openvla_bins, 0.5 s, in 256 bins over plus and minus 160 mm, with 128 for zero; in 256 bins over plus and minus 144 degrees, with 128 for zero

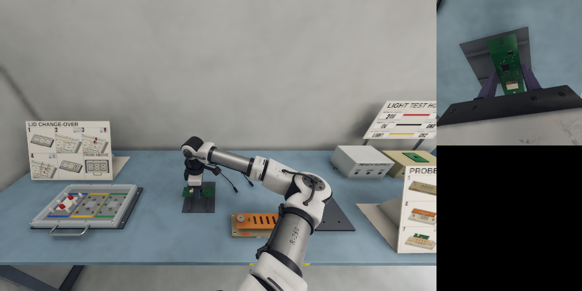R -85 193 660, 1 82 57, 1 57 -82, 49. Base. Camera 606, 0 -82 -57

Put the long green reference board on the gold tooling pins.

153 119 108 128 128 128 100 128 128 128
